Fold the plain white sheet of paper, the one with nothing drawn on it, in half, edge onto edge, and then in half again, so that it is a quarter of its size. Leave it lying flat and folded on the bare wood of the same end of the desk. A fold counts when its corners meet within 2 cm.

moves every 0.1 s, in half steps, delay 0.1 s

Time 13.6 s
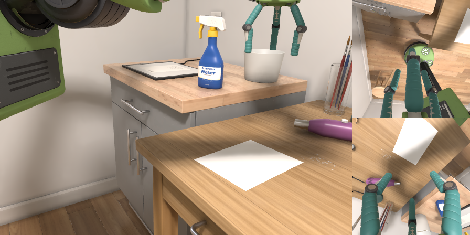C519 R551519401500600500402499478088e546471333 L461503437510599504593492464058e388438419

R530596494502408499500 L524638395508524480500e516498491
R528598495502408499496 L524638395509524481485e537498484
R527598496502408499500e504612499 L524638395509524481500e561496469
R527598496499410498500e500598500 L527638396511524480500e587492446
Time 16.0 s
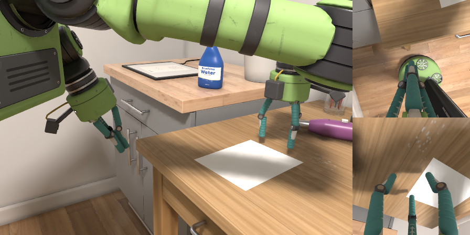C519 R562564399500600500511500401071e547507331 L472567390542590513568478430002e413477429

hold
hold
hold
R497516500 L499504498e500512503
R497532500 L499508498e497522507
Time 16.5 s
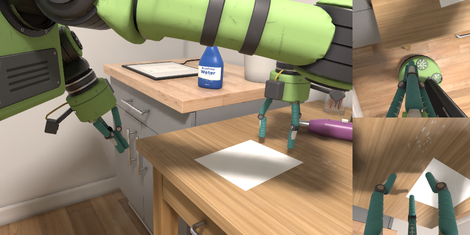C519 R562564399500600500511500401071e547507331 L472567390542590513568478430002e413477429

R497540500 L497516500e494534512
R496534501500502500500 L497520500e494542512
R485522503500506500500 L496524501e492542513
R469512507500510500503 L497524500e496546508
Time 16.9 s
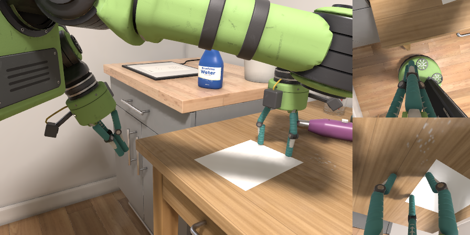C519 R561569399500600500511500401071e546509331 L472569390542590513568478430002e412481431

R446508511500514500500 L497526500e494544509
R427506515500520500500 L500526500e496546505
R415506518500524500500 L504526502e495542506
R409506520500526500500 L507526503e495540506
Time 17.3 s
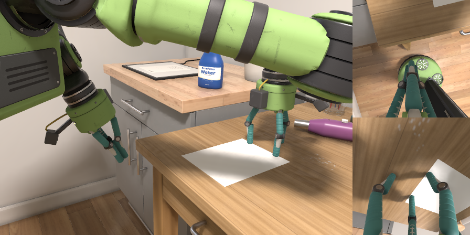C519 R552569401500600500502500400074e546512332 L472573390542590513568478430002e411489432

R407506521501526502500 L512522504e493544505
R407506521501526502500 L516518506e495538503
R406506520501526502497 L522512507e497536500
R409506520500526500496 L522508507e499530498
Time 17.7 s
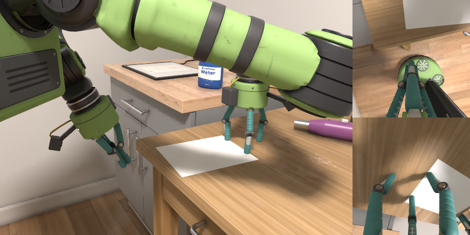C519 R540570404500600500490500401074e545516334 L473576390542590513568478430002e410494433

R421508516501522502490 L521504505
R436508513500518500505e492528523 L515502504
R460510509501512502508
R476510504 L507500503
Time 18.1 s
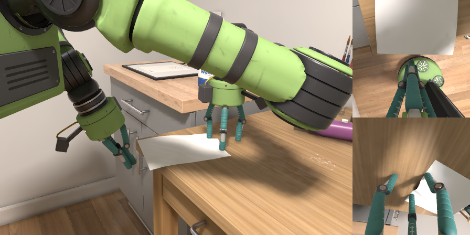C519 R529569406500600500479500402072e543522338 L476577391542590513568478430002e410498433

hold
hold
hold
R498506501500500500500
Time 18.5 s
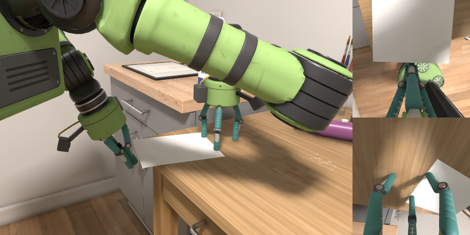C519 R527570407500600500477500403074e543522339 L477577391542590513568478430002e410498433

hold
hold
hold
L512476504500500497500
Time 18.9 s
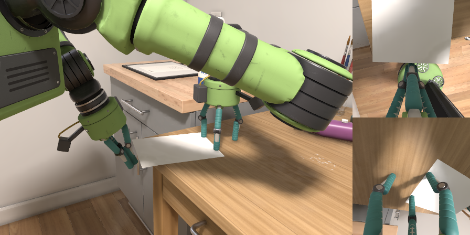C519 R527570407500600500477500403074e543523340 L477577391542590513568478430002e410498433

L525450507501500492500
L540426511504500488500
L546418514506500484500
L557416519505500482500
